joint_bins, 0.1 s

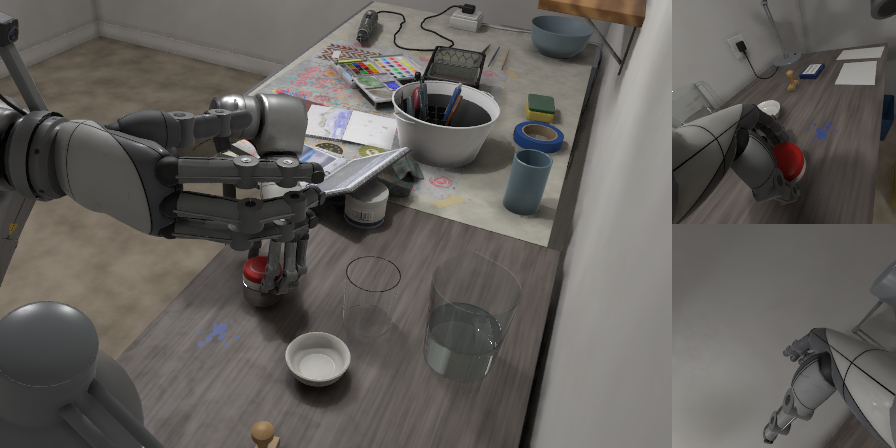R joints 75 13 -27 103 1 -82 130, 720 60 1198, 62 78 -3, 78 -62 1, 104, tips 9 -10 133, 25 112 135, 7 113 135, -11 113 131. L joints 26 58 3 115 90 -91 5, 558 349 794, -18 -21 -96, -77 64 0, 67, tips 12 -8 134, 26 -90 135, 6 -92 135, -12 -86 132. Torso joints 480. Camera 915 -310 1432, -28 76 -59, 92 39 7

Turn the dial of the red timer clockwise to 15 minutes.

128 128 128 128 128 128 128 255 128 128 128 128 128 128 128 128 128 128 128 128 131 130 129 127 131 126 132 203 128 131 128 128 125 128 128 125 128 128 125 128 128
